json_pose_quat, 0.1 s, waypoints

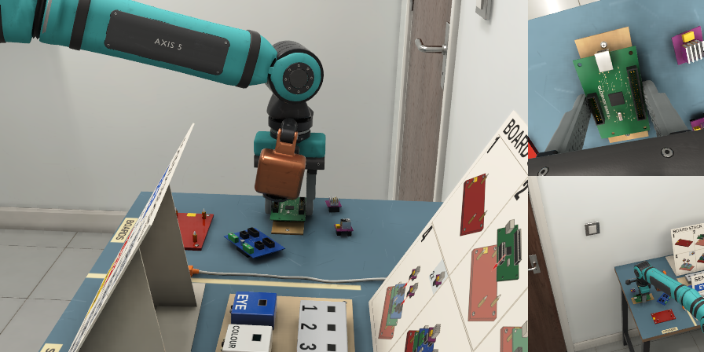R 785 -27 20, 0 0 -100, 94 -33 0, 55. Camera 476 -1070 491, 23 90 -36, 97 -25 0
{"arm": {"position": [0.785, -0.027, 0.020], "rotation": [0.000, -0.815, -0.579, -0.001], "gripper": 0.055}}

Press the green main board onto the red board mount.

{"arm": {"position": [0.785, -0.027, 0.030], "rotation": [0.000, -0.813, -0.582, 0.002], "gripper": 0.040}}
